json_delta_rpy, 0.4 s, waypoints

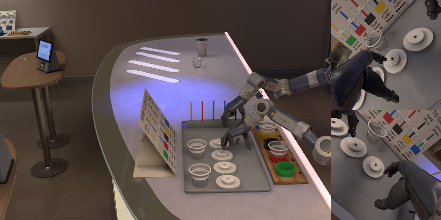R 605 -120 96, -1 0 -100, 98 21 -1, 72, tips 15 3 124, 24 90 126, 6 90 126, -10 41 66, -21 39 59. L 627 80 72, -1 0 -100, -98 21 1, 96, tips 15 8 124, 24 -102 125, 7 -102 126, -10 -40 66, -21 -39 59. Base. Camera 905 1629 917, 2 -92 -39, -100 -1 -4

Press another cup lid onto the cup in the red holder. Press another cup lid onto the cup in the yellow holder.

{"right": {"position": {"x": 81.1, "y": 54.6, "z": -35.2}, "rotation": {"roll": 0.0, "pitch": -0.6, "yaw": 2.7}, "thumb": {"thumb_x": 0.1, "thumb_y": 0.1, "thumb_z": 0.0}, "index": {"index_x": 0.0, "index_y": 0.2, "index_z": 0.0}, "middle": {"middle_x": 0.0, "middle_y": 0.2, "middle_z": 0.0}, "ring": {"ring_x": 0.0, "ring_y": -0.1, "ring_z": -0.5}, "little": {"little_x": 0.2, "little_y": 0.2, "little_z": 0.1}}, "left": {"position": {"x": 62.8, "y": 77.5, "z": -11.8}, "rotation": {"roll": 0.1, "pitch": -0.5, "yaw": 4.3}, "thumb": {"thumb_x": 0.1, "thumb_y": 0.1, "thumb_z": 0.4}, "index": {"index_x": 0.0, "index_y": 0.1, "index_z": 0.1}, "middle": {"middle_x": 0.1, "middle_y": 0.0, "middle_z": 0.0}, "ring": {"ring_x": 0.0, "ring_y": 0.2, "ring_z": -0.9}, "little": {"little_x": 0.3, "little_y": 0.0, "little_z": -0.2}}, "base": {"forward": -0.2, "left": 0.0, "turn_left": 0.0}}
